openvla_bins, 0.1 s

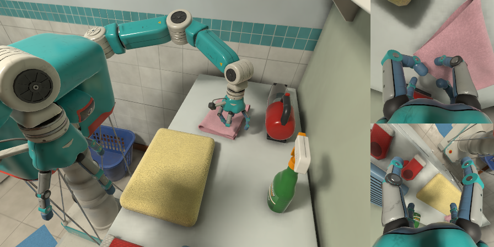R -207 105 398, -1 75 66, 31 -62 72, 126, tips 0 -73 123, 72 0 123, 0 72 123, -72 0 123. L 172 -1 795, 1 76 65, -93 -24 29, 62, tips 0 15 120, 19 0 91, 0 -61 124, -20 0 91. Camera 568, 0 -76 -66

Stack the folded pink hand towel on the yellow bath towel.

128 128 128 128 128 128 255 128 128 128 128 128 128 128 128 128 128 128 128 128 127 126 127 120 120 125 128 128 128 128 128 128 128 128 128 128 128 128
